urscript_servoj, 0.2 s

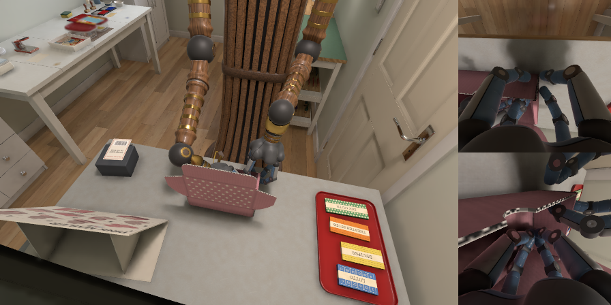R joints -22 17 21 54 49 -74 -59, 618 62 23, 2 79 -61, 70 43 57, 0, tips 0 -8 180, 9 1 180, -1 9 180, -10 0 179. L joints 12 -9 -24 99 0 -77 -34, 527 102 42, 23 -11 -97, -67 70 -24, 37, tips 0 28 176, 25 0 175, 2 -28 176, -26 2 176. Torso joints 616. Base. Camera 1044 73 751, -65 -11 -75, -21 98 3
servoj([-0.3821, 0.2914, 0.3603, 0.9466, 0.8540, -1.2863, -1.0382]) # right
rq_move(255) # right
set_thumb([0.000, -0.008, 0.180]) # right
set_index([0.009, 0.001, 0.180]) # right
set_middle([-0.001, 0.009, 0.180]) # right
set_ring([-0.010, 0.000, 0.179]) # right
servoj([0.2089, -0.1489, -0.4141, 1.7339, 0.0078, -1.3432, -0.5985]) # left
rq_move(207) # left
set_thumb([0.000, 0.028, 0.176]) # left
set_index([0.025, 0.000, 0.175]) # left
set_middle([0.002, -0.028, 0.176]) # left
set_ring([-0.026, 0.002, 0.176]) # left
set_torso([0.616])
set_base([0.000, 0.000, 0.0000])

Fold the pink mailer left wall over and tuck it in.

servoj([-0.3813, 0.3008, 0.3594, 0.9156, 0.8490, -1.2729, -1.0493]) # right
set_thumb([0.000, 0.024, 0.156]) # right
set_index([-0.035, 0.000, 0.144]) # right
set_middle([0.000, -0.035, 0.144]) # right
set_ring([0.030, 0.000, 0.145]) # right
servoj([0.2197, -0.1533, -0.3946, 1.8053, 0.0648, -1.4060, -0.6288]) # left
rq_move(189) # left
set_thumb([0.000, 0.033, 0.179]) # left
set_index([0.033, 0.000, 0.178]) # left
set_middle([0.000, -0.036, 0.180]) # left
set_ring([-0.037, 0.000, 0.180]) # left
set_base([0.000, 0.000, 0.0001])
